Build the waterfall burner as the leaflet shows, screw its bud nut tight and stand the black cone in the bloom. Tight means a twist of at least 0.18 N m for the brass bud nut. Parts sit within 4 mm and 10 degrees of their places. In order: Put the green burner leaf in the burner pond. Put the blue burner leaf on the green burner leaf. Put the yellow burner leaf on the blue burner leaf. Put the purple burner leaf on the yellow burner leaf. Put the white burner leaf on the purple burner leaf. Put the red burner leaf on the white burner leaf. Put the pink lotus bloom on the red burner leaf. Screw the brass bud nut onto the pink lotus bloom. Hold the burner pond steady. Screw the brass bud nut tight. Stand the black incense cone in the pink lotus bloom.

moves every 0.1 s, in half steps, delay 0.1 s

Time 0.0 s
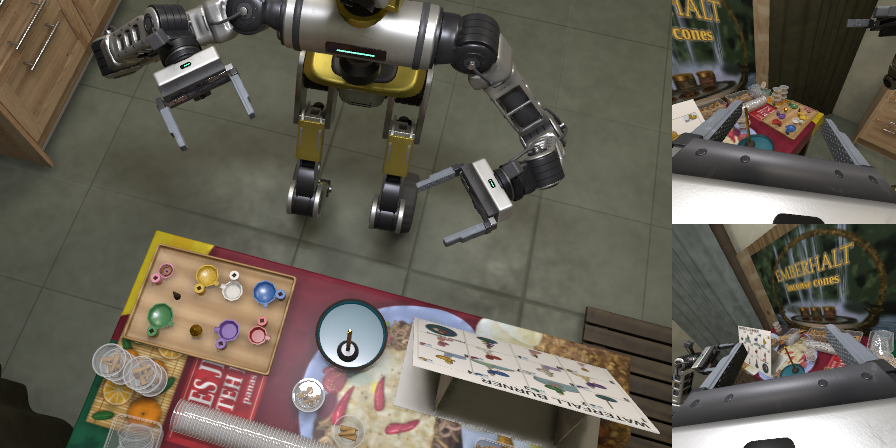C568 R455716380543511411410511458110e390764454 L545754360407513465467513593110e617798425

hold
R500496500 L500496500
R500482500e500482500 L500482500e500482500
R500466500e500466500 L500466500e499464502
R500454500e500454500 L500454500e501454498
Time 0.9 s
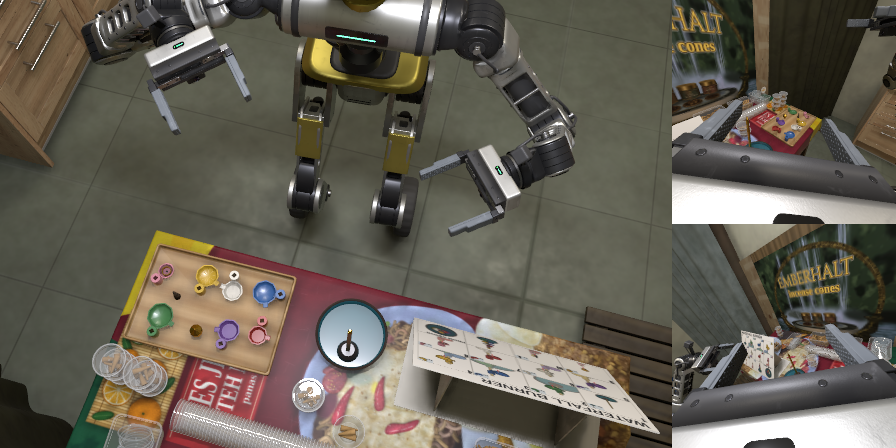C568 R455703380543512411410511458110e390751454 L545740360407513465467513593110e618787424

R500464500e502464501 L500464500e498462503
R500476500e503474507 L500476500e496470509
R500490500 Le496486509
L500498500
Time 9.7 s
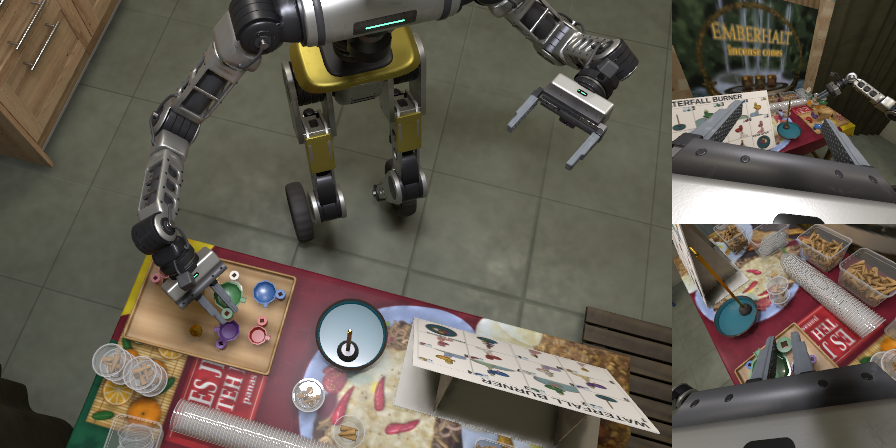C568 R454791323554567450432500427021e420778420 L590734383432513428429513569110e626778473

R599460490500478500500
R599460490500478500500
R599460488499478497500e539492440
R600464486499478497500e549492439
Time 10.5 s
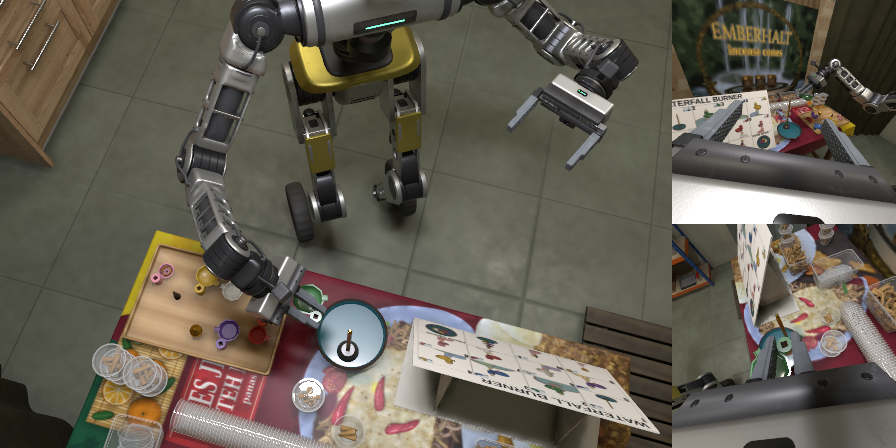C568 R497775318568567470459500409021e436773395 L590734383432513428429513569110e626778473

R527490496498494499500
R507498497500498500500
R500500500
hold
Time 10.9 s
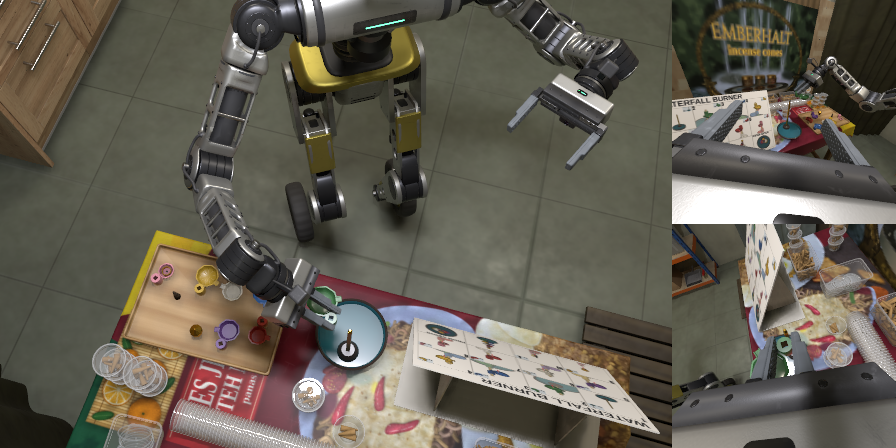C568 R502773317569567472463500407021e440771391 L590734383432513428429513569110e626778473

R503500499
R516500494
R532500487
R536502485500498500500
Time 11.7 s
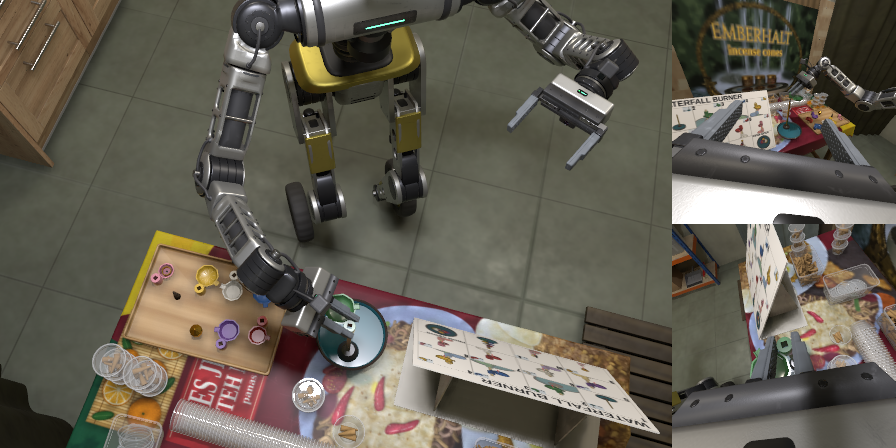C568 R510774313569567473463500407021e446770387 L590734383432513428429513569110e626778473

R500520500
R500522500
R500526500
R500542500e507518514
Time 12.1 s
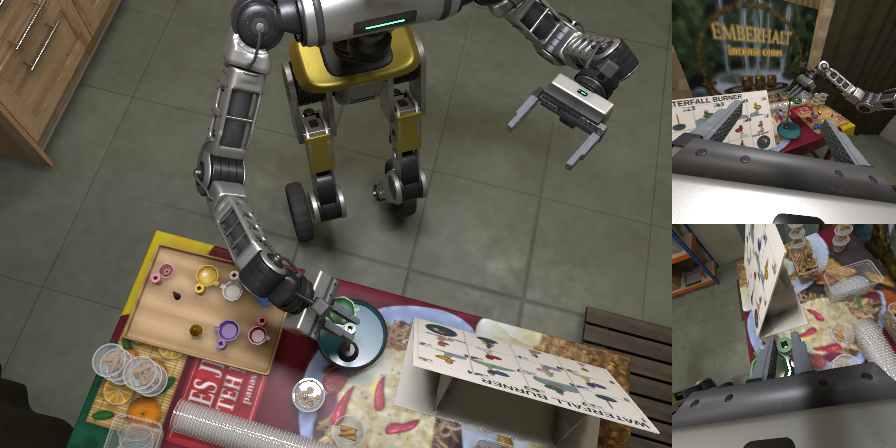C568 R510779313569567473463500407021e446772388 L590734383432513428429513569110e626778473

R500560500
R500580500
R500594500
R500602500
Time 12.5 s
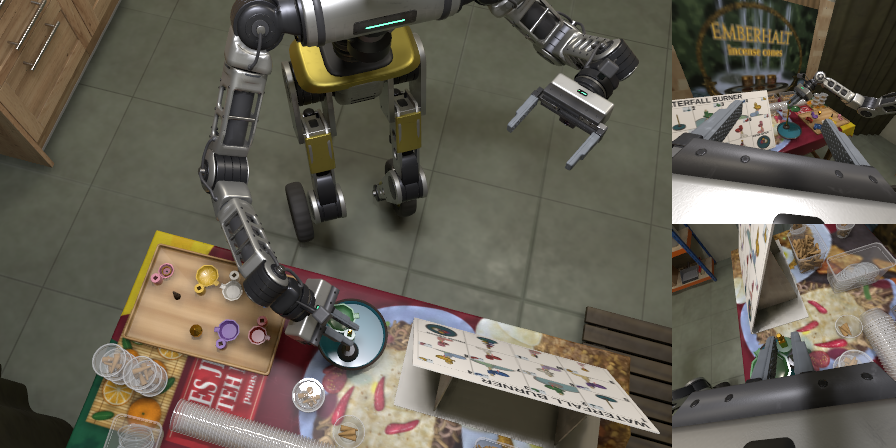C568 R510794313569567473464500407021e447776392 L590734383432513428429513569110e626778473

R499602502
R499596502e520522518
R500584500
R500562500
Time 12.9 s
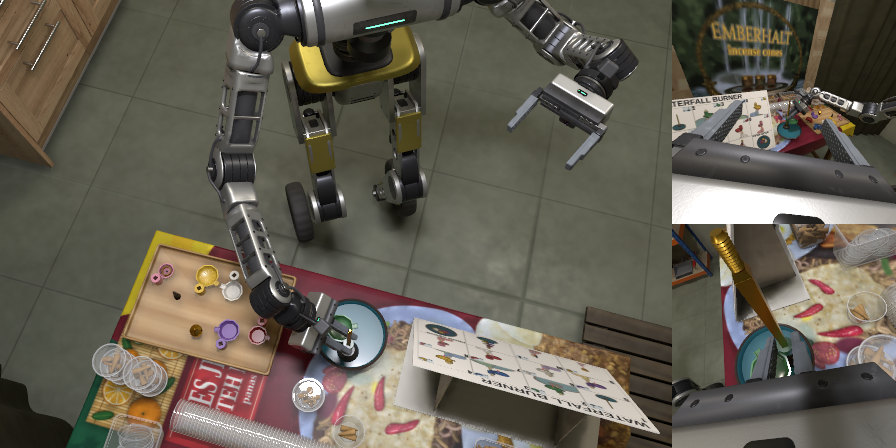C568 R510816313569567473464500407021e450781397 L590734383432513428429513569110e626778473

R500536500
R500516500
hold
hold
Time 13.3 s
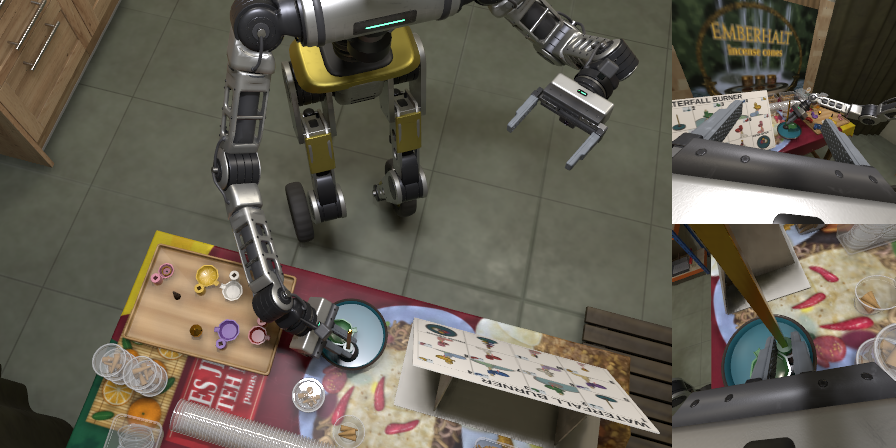C568 R510823313569567473463500407021e452782397 L590734383432513428429513569110e626778473

R499502502500500500514
hold
hold
hold
R492490502
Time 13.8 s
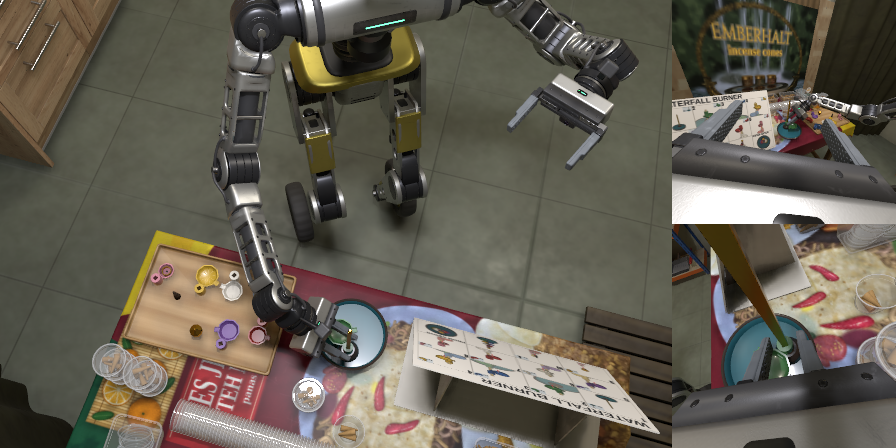C568 R510823314569567473463500407035e452782398 L590734383432513428429513569110e626778473

R478476507
R461464520500498500500
R442458534502496501500
R432460549502492501500
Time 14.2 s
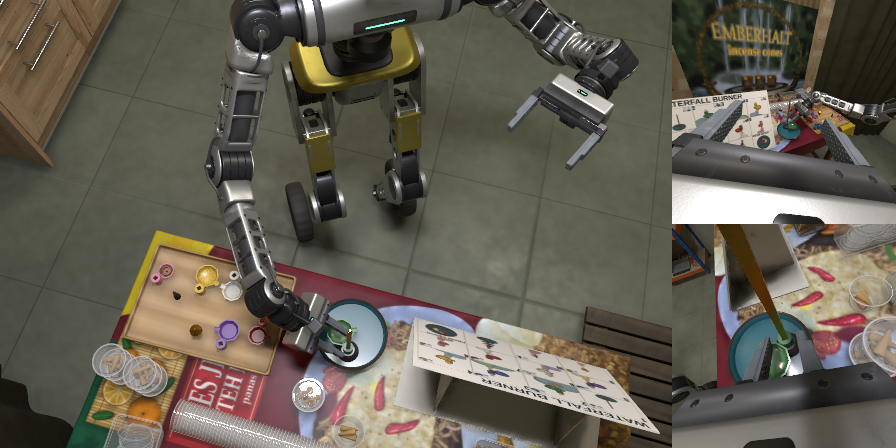C568 R505818316569567473464500407035e447782400 L590734383432513428429513569110e626778473

R429470561502486501500e437498545
R428480567502484501500e441496547
R425488568501482503500e439490546
R421496563501480503500
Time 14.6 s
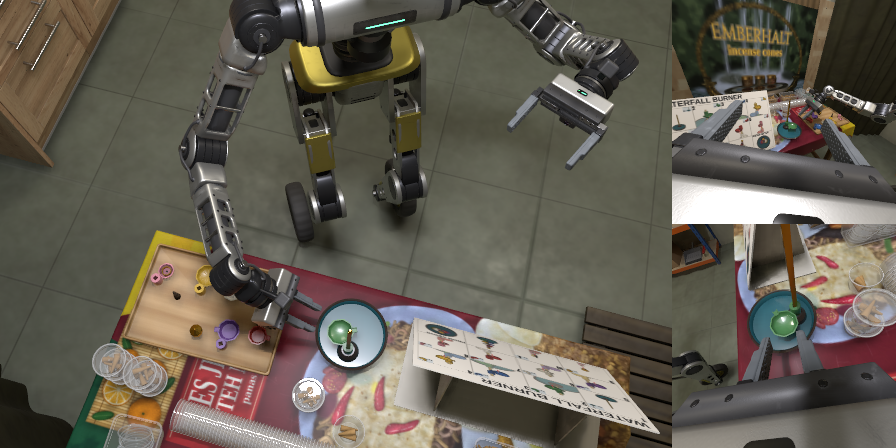C568 R490811328570568479472500404035e433782409 L590734383432513428429513569110e626778473

R417504558502480501500
R419518552502482501500
R425534542501482503500
R448544528501486503500
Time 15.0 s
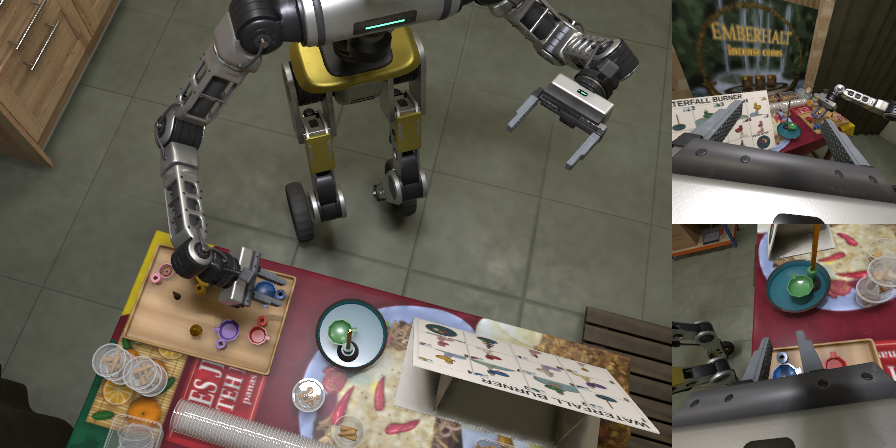C568 R472812341571570489485500401035e421778418 L590734383432513428429513569110e626778473

R480546513502492501500
R500534504
R503516499
hold
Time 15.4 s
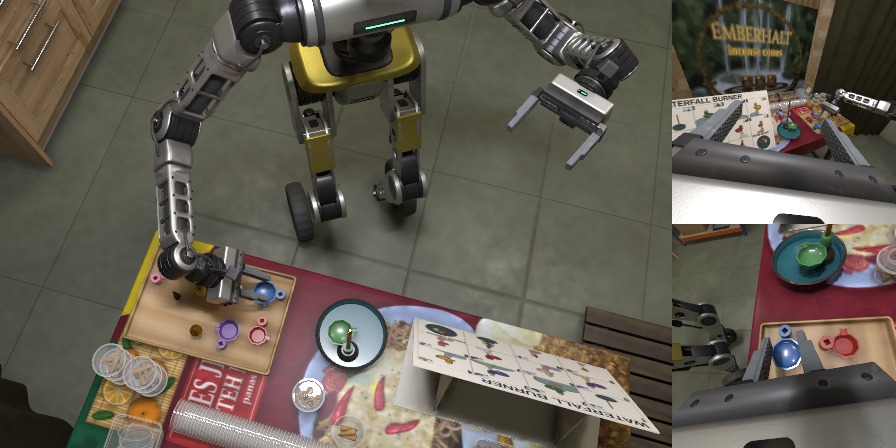C568 R466821345571570495492500400035e420778420 L590734383432513428429513569110e626778473

hold
R520520499
R538538496e529522495
R538538496
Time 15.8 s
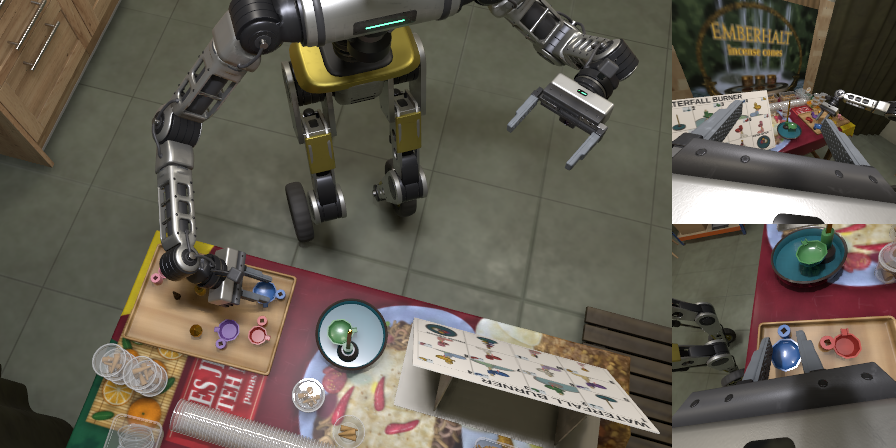C568 R467823345571571495492500400035e421778419 L590734383432513428429513569110e626778473

R528528497
R514514500
R504504500
hold
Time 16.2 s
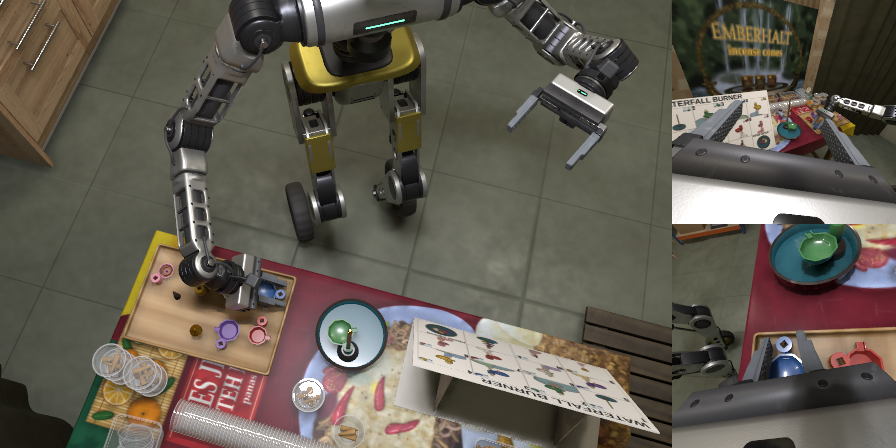C568 R474830344571571495492500400035e426782418 L590734383432513428429513569110e626778473

R498500499500500500466
hold
R500500500
hold
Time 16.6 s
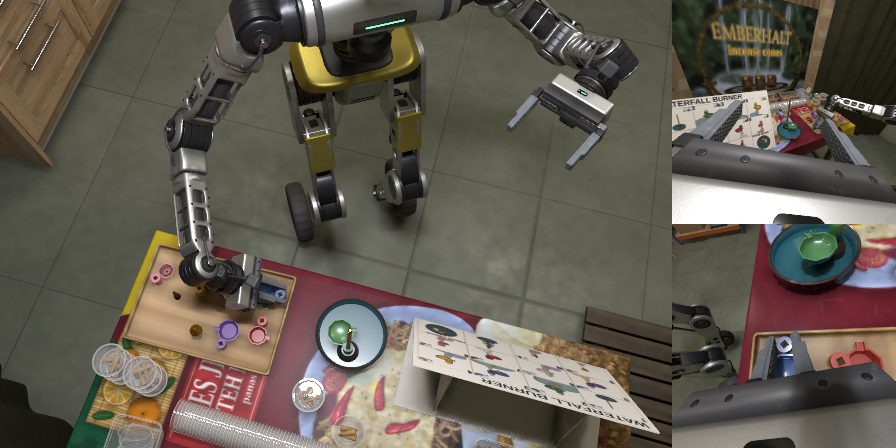C568 R474830344571571495492500400021e426782418 L590734383432513428429513569110e626778473

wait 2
R500476500
R500452500500502500500
R507434497499510502500
R516428494500520500500e486494515
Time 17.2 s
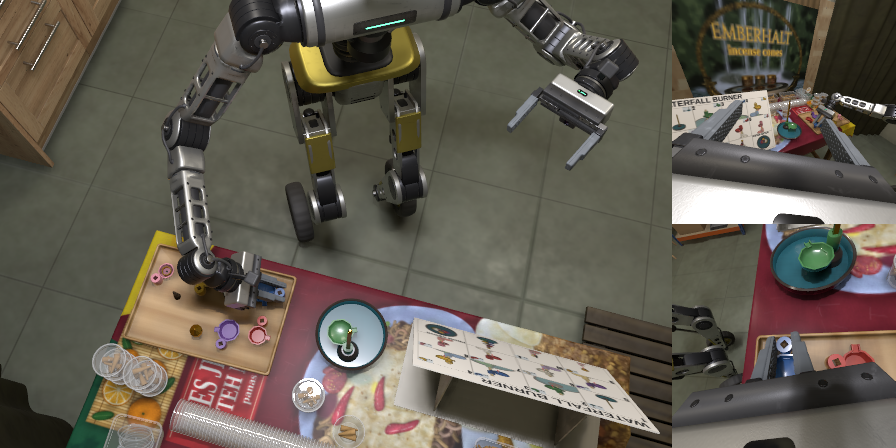C568 R474824344570571494492500400021e424780419 L590734383432513428429513569110e626778473

R521442490500528500500e494502520
R525460490501534498500
R526468489501536498500
R525468487500536500500
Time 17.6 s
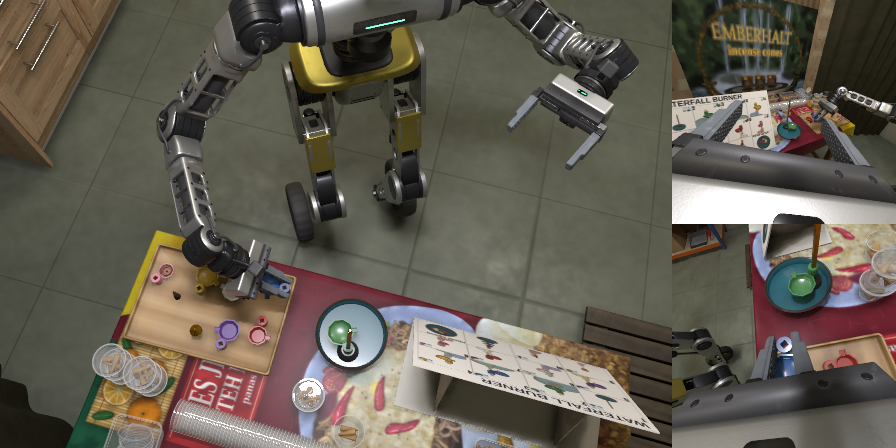C568 R478812342567571480472500404021e422780423 L590734383432513428429513569110e626778473

R525468487500536500500
R524468489498536499500
R524470489498536499500
R524472489500536500500
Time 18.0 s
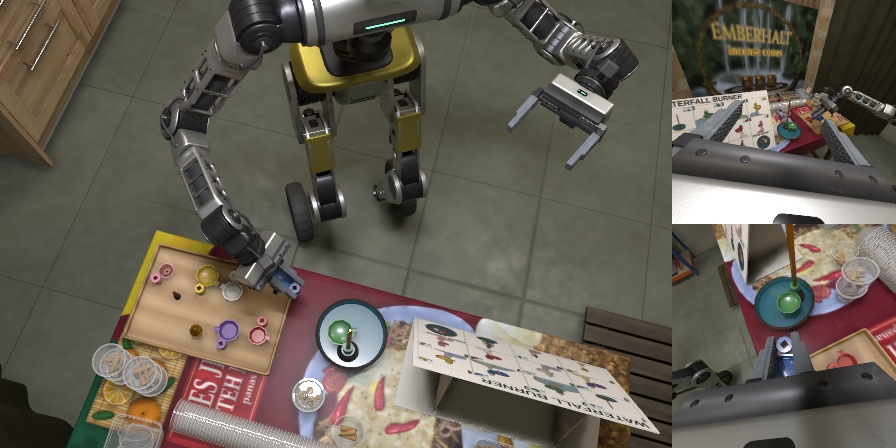C568 R483805340560571462447500415021e424782425 L590734383432513428429513569110e626778473

R523472486500536500500e537524495
R523472486500536500500
R524472485500538500500
R521474485500538500500
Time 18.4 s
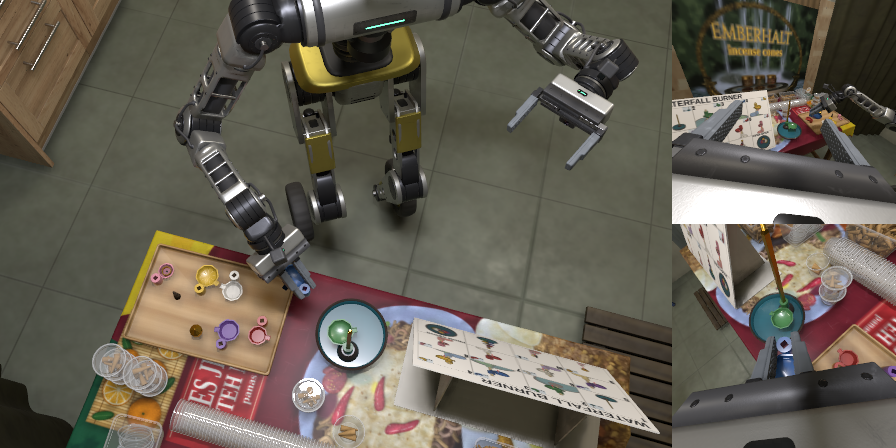C568 R489799337547571447426500433021e431787425 L590734383432513428429513569110e626778473

R521474485500536500500
R521474485500536500500
R524474485500536500500e543504466
R526474486500534500500e477462433
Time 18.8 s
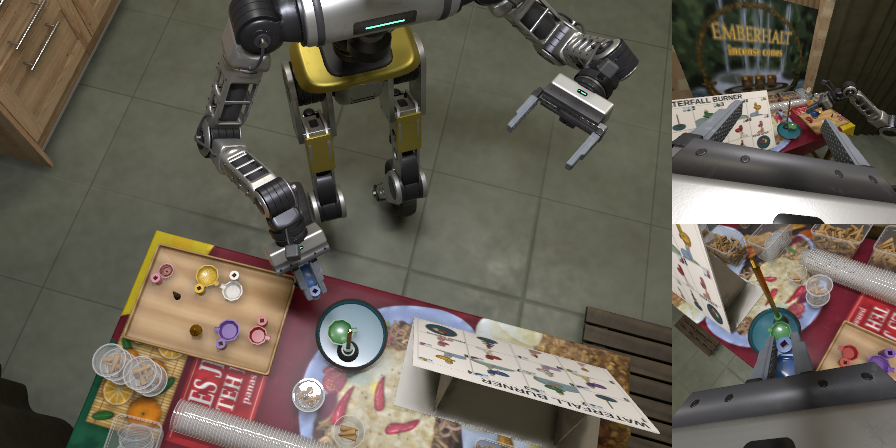C568 R493793334530571436410500457021e442791420 L590734383432513428429513569110e626778473

R523474486500534500500e424414396
R516480486501536498500e434396388
R513482487503536499500e478408402
R516480486503536499500e515430419
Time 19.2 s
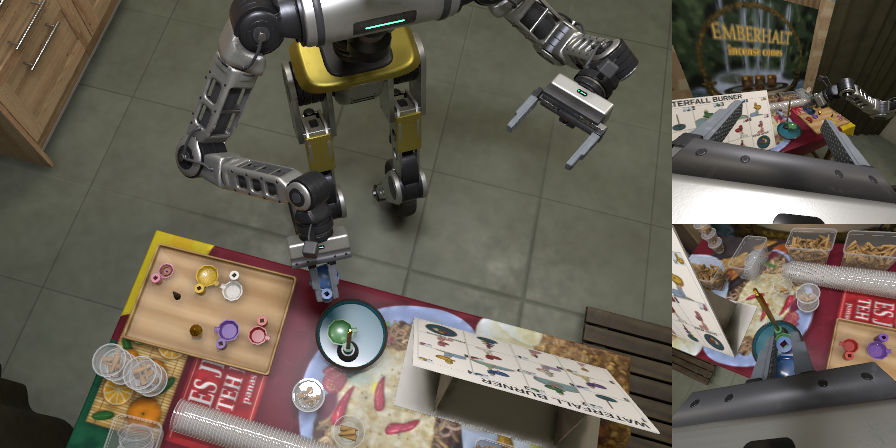C568 R499787331512570430402500482021e433776401 L590734383432513428429513569110e626778473

R519478486501536498500e537448431
R520478487501536498500e551462443
R521478485500536500500e560470451
R521480485500536500500e565474459
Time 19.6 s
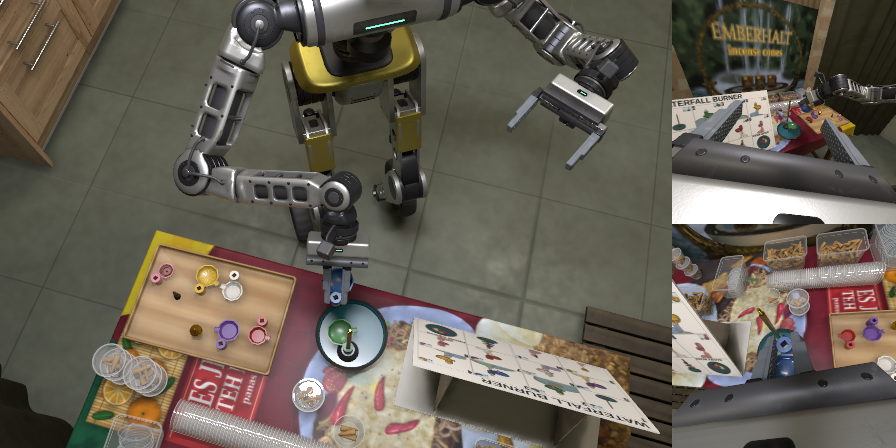C568 R503783328493571430401500510021e440764385 L590734383432513428429513569110e626778473

R521482485500536500500e566476464
R523482484500536500500e568476468
R523482484500536500500e568472473
R521482485500536500500e564466475
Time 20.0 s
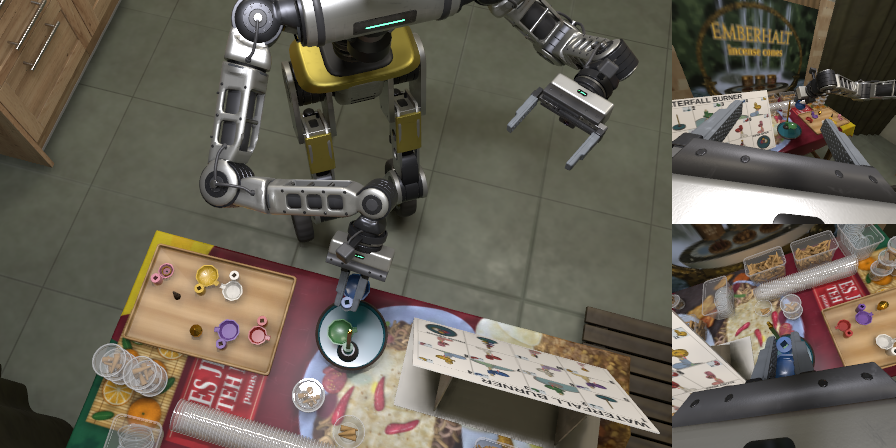C568 R507778324474571434407500538021e454759377 L590734383432513428429513569110e626778473

R523482486500534500500e556438469
R523482486500534500500e548422469
R515484488500528500500e540432478
R510490492501518498500e531460489
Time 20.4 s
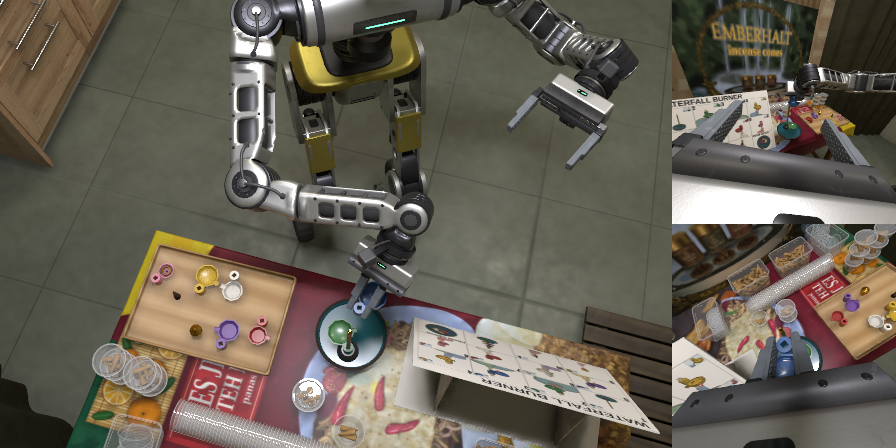C568 R512774321456570444421500561021e468746371 L590734383432513428429513569110e626778473

R505494496501510498500e517482496
R503498499
hold
hold
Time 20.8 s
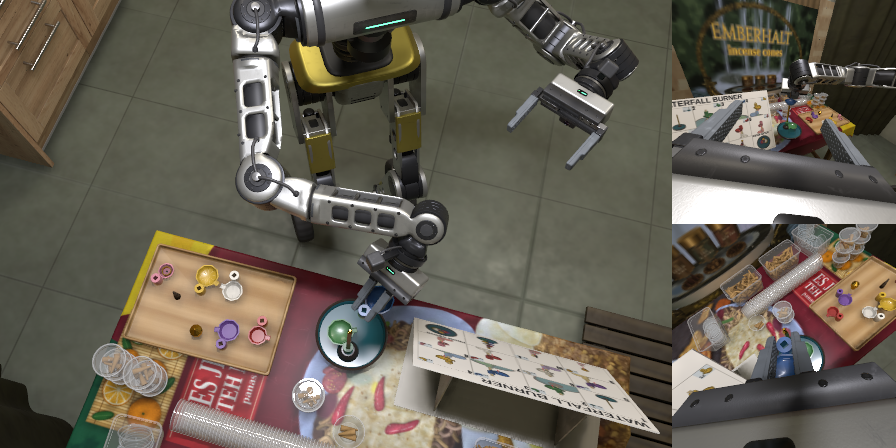C568 R514773320452571449427500568021e472741369 L590734383432513428429513569110e626778473

R487500487e488488497
R477502473e480476494
R473502468e480472494
R475504472e483480496
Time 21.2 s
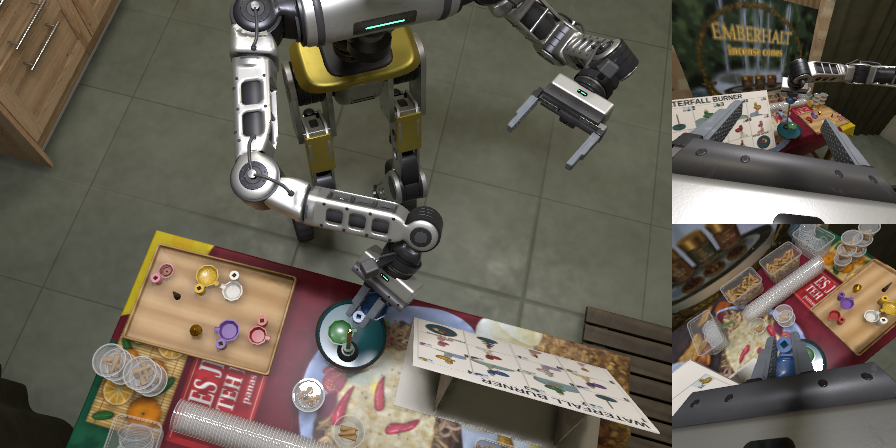C568 R511773316452571448427500568021e470738369 L590734383432513428429513569110e626778473

R483508482e487486499
R493514493e494488498
R498516499e498496499
R500520500
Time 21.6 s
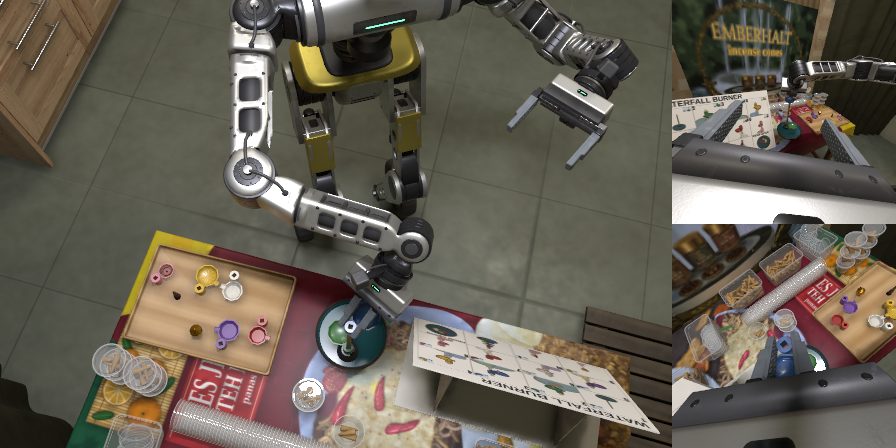C568 R508776313452571448427500568021e467734368 L590734383432513428429513569110e626778473

R500522500e500498500
R502526501e503494499
R502536501e504502500
R500550500e505518503
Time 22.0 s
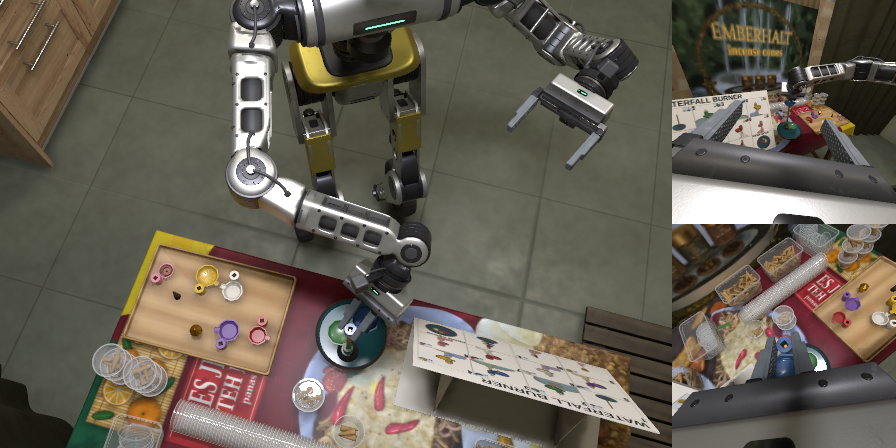C568 R508781313452571448427500568021e468734368 L590734383432513428429513569110e626778473

R500570500e508530505
R500584500
R500590500
R500588500
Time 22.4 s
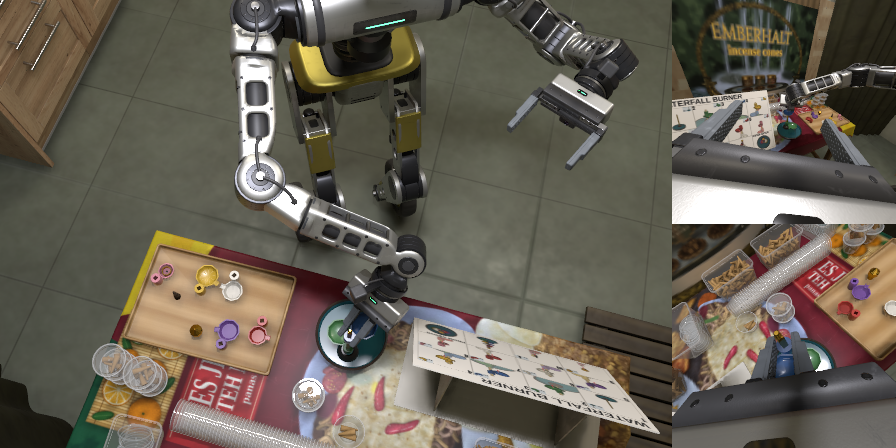C568 R507797313452571449427500568021e470740369 L590734383432513428429513569110e626778473

R500582500
R500570500
R500550500
R500530500
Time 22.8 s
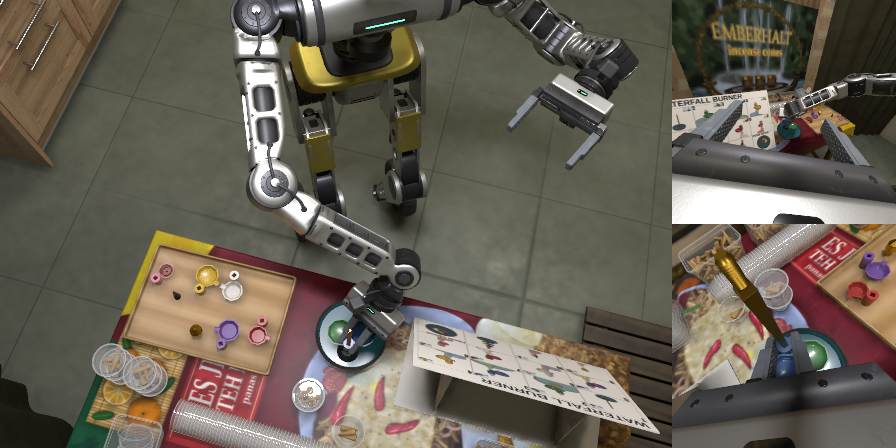C568 R507814313452571449427500568021e474749372 L590734383432513428429513569110e626778473

hold
R500502500
hold
hold
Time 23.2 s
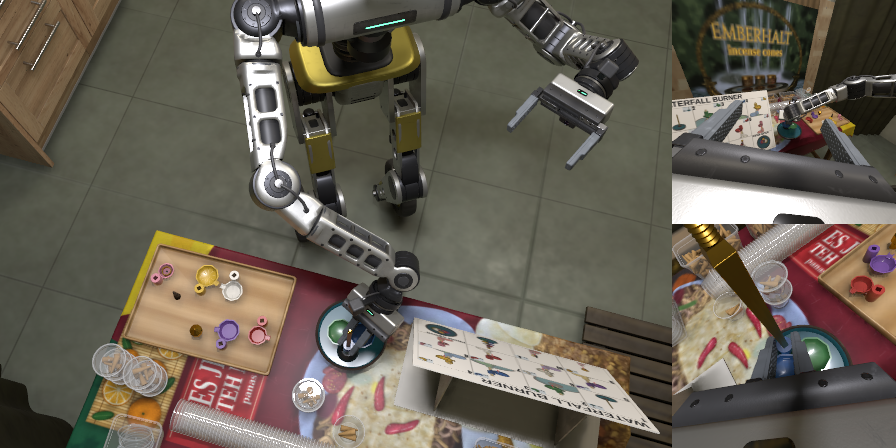C568 R508817313452571448427500568021e475751373 L590734383432513428429513569110e626778473

R500500500500500500514
hold
hold
hold
R506492506
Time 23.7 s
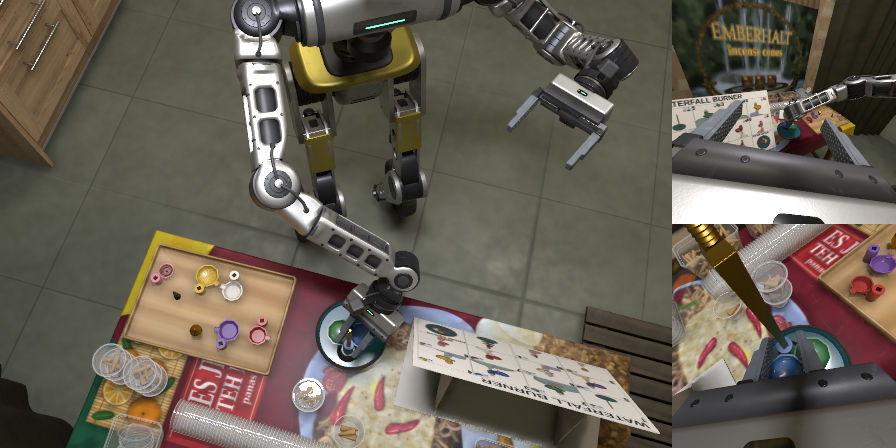C568 R508817313452571448427500568035e475751373 L590734383432513428429513569110e626778473

R517476518
R512462534500502500500
R489456550500506500500e462474489
R457464558501508498500e442466486
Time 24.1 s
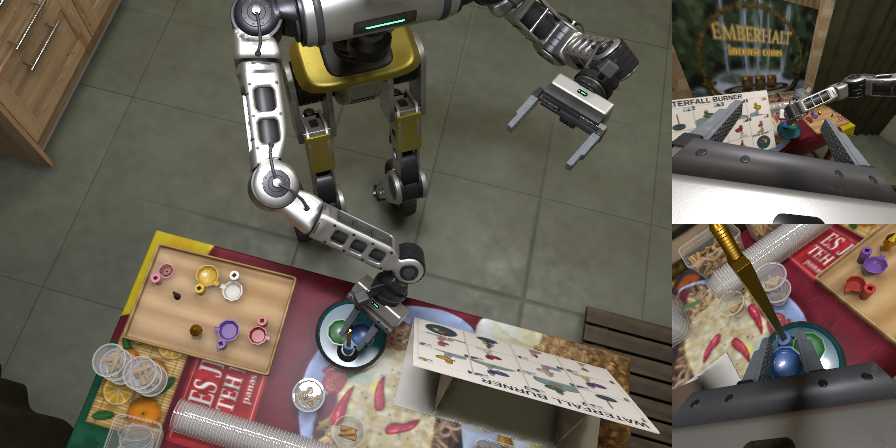C568 R510812317452571448427500568035e474749372 L590734383432513428429513569110e626778473

R428478556501512498500e424468492
R410492551503514499500e417472499
R404498549503514499500e417478506
R403500547503514499500e415484514
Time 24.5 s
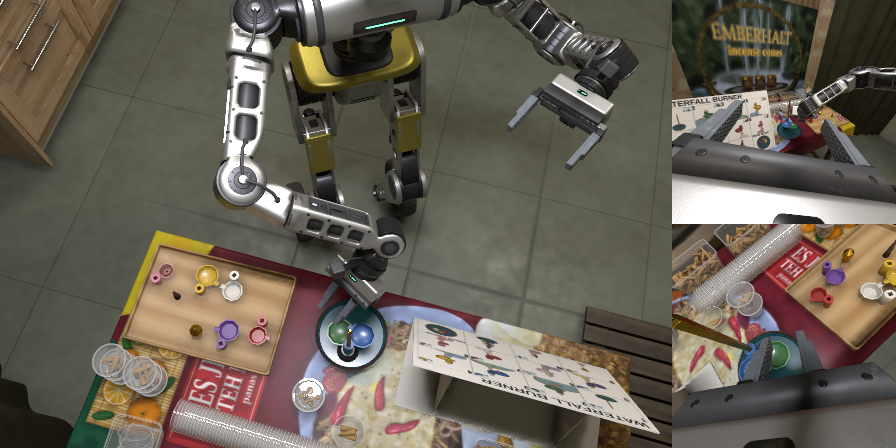C568 R496807329449572453432501574035e458742370 L590734383432513428429513569110e626778473

R402504544502514501500
R402506541502514501500
R403508539501514498500
R401510538501514498500
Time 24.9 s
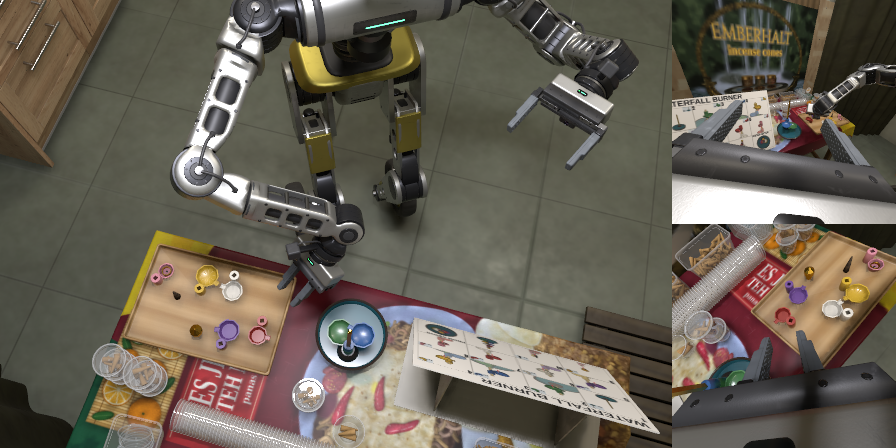C568 R475807338445572458440500580035e440740375 L590734383432513428429513569110e626778473

R402512537503514499500
R403514532503514499500
R402518530501514498500
R404528526500512500500e445486545
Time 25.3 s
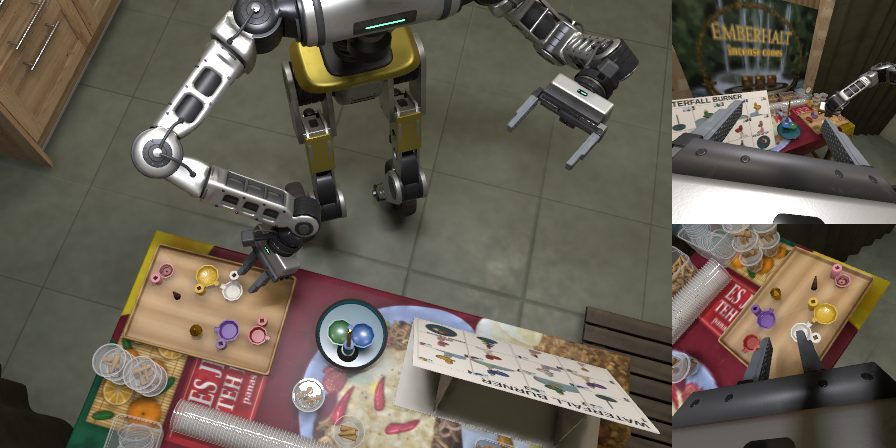C568 R453809346442574465449500586035e422739384 L590734383432513428429513569110e626778473

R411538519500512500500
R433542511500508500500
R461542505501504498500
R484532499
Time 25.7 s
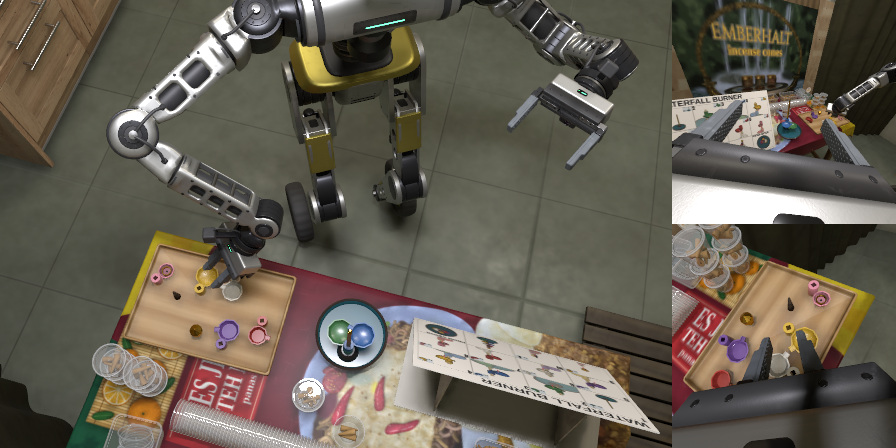C568 R435817351440574470456500590035e413737393 L590734383432513428429513569110e626778473

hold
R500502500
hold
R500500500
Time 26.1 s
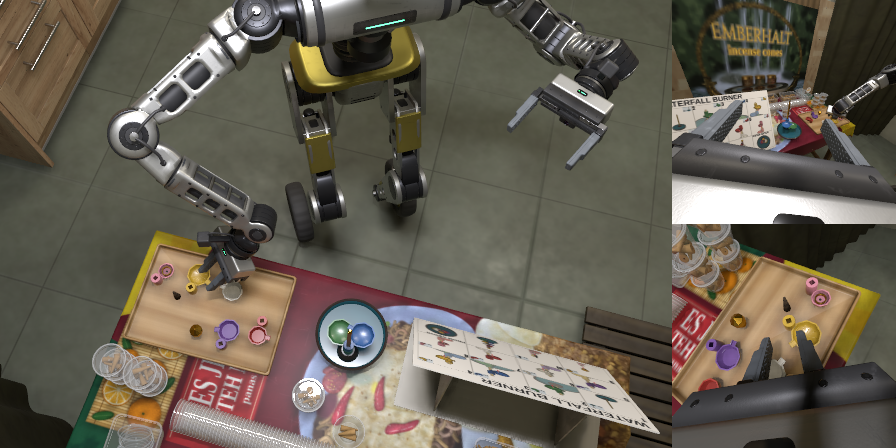C568 R432821351440574471457500590035e413739393 L590734383432513428429513569110e626778473

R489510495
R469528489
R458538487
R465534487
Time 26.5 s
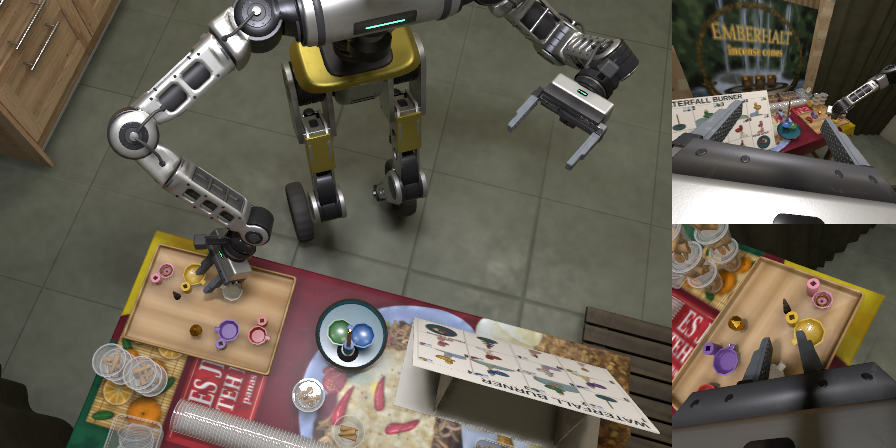C568 R429824349440574471457500590035e413739394 L590734383432513428429513569110e626778473

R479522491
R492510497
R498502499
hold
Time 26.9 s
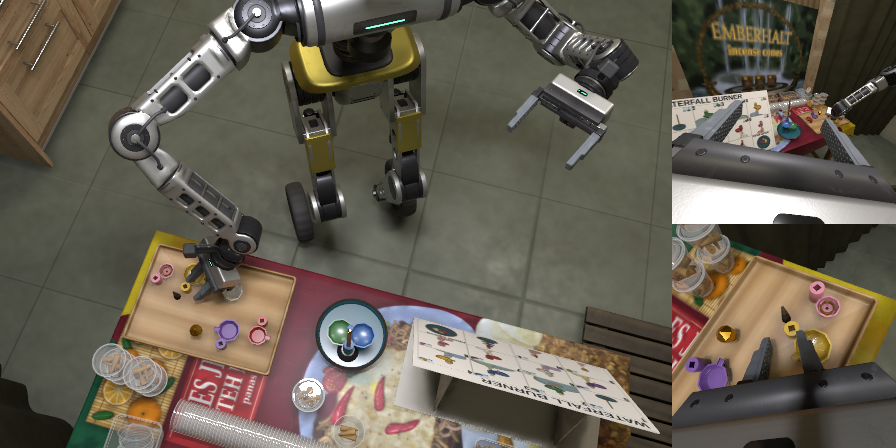C568 R424829348440574471457500590035e412741394 L590734383432513428429513569110e626778473

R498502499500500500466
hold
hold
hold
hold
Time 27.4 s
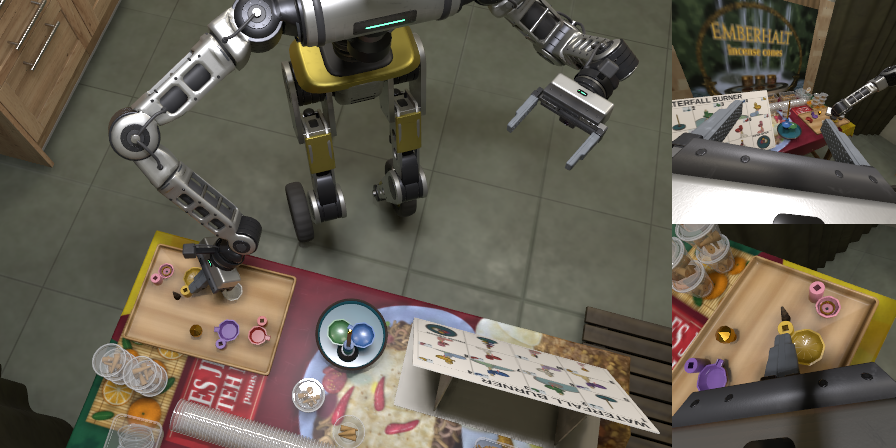C568 R424829348440574471457500590000e413741394 L590734383432513428429513569110e626778473

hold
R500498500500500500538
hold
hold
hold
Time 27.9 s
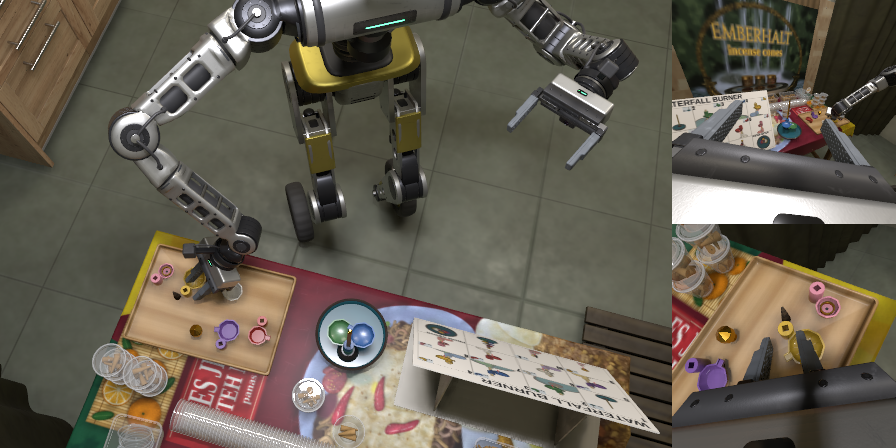C568 R424829348440574471457500590038e412740394 L590734383432513428429513569110e626778473

R498500499499504502500
R491498499499510502500
R487496499500512500500
R482494498500514500500
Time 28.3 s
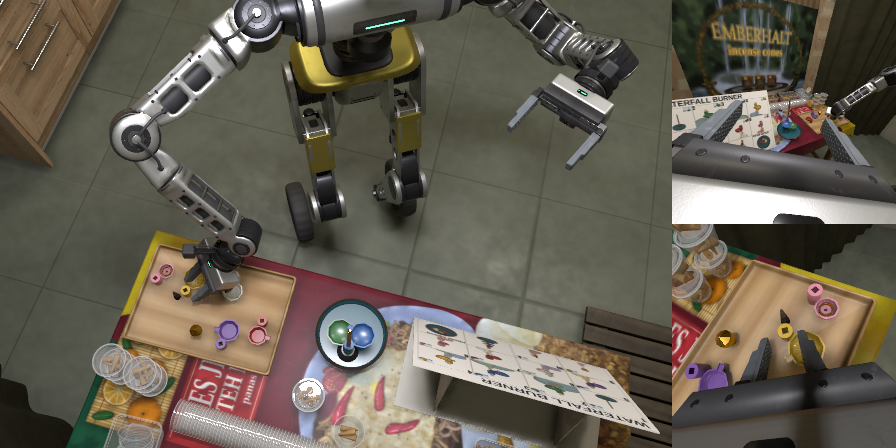C568 R423829347438574473461500592038e413741394 L590734383432513428429513569110e626778473

R481498497501512503500
R482504495501510503500
R486506496500506500500
R494504498
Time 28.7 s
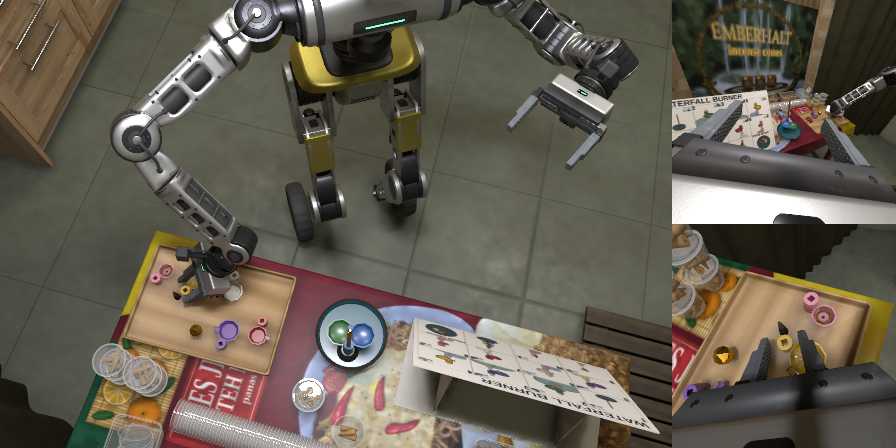C568 R419829346435573479469500595038e413741393 L590734383432513428429513569110e626778473

hold
hold
R500500500500500500462
hold
hold
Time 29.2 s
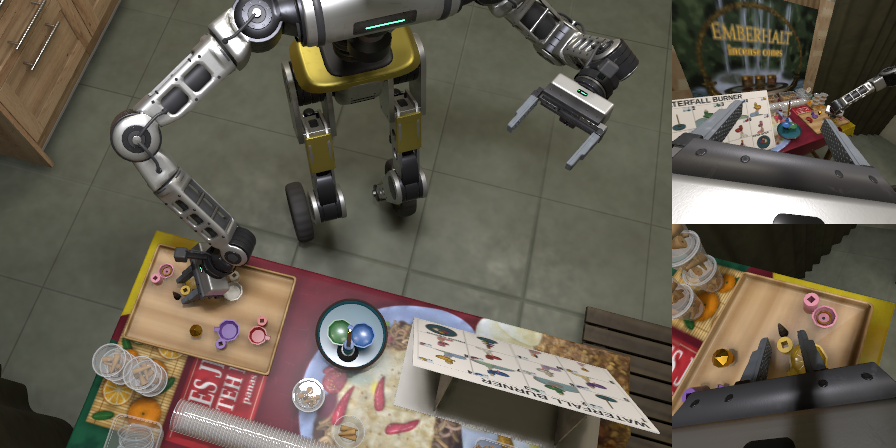C568 R418829346435573479469500595027e413741394 L590734383432513428429513569110e626778473

hold
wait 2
R500476500
R504448498
R518426488500494500500
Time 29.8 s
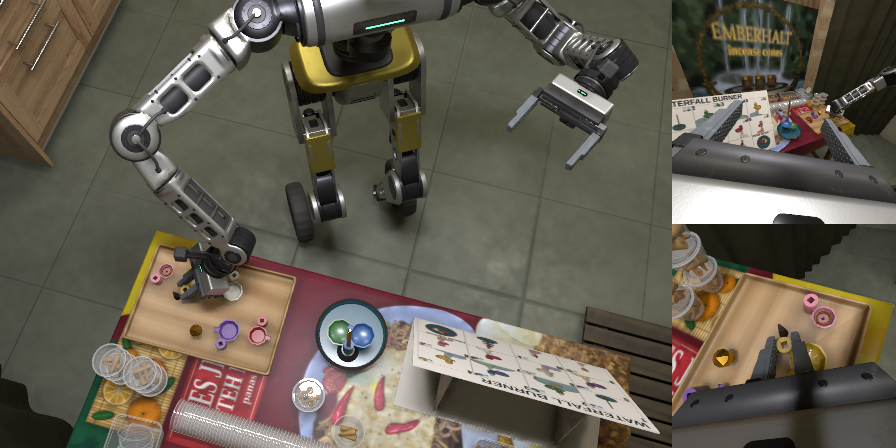C568 R418827346435573479469500595021e412740394 L590734382432513428429513569110e626778473

R536418473500490500500e494466498
R555424459500486500500
R569434449501482503500
R575440446501480503500
